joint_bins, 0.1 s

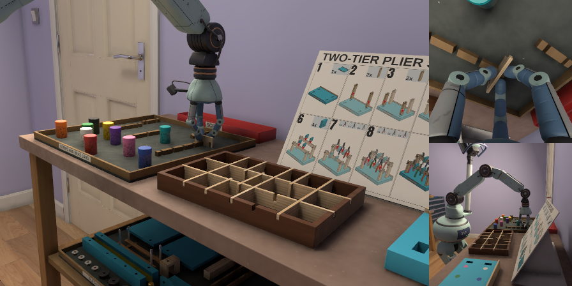R joints -16 41 77 -4 53 0, 551 168 35, 0 0 -100, 95 31 0, 13, tips 0 -15 146, 12 7 147, -13 7 147. Torso joints 230. Base. Camera 84 -712 280, 48 84 -26, 87 -49 4

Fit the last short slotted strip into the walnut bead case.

128 128 128 128 128 128 8 128 129 128 127 128 128 129 128 128 128 128 128 128
